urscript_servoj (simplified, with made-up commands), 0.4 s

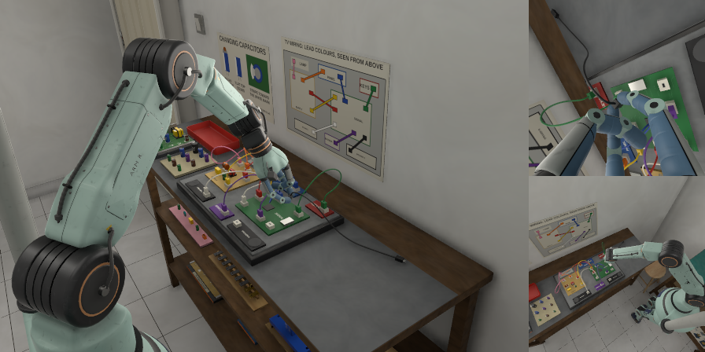R joints -33 41 88 -37 44 -65, 557 247 121, 33 -24 -91, -48 79 -38, 17, tips 0 27 100, 13 2 146, -10 -1 144. Torso joints 320. Base. Camera 0 -605 758, 43 76 -49, 84 -53 -8
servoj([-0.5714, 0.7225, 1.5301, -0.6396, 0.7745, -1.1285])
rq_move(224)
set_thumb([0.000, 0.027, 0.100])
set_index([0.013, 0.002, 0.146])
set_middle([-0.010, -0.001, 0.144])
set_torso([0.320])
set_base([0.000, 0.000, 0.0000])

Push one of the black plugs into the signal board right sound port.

servoj([-0.6229, 0.6177, 1.8323, -1.2479, 0.6451, -0.9816])
rq_move(251)
set_index([-0.002, -0.001, 0.139])
set_middle([0.004, -0.001, 0.138])
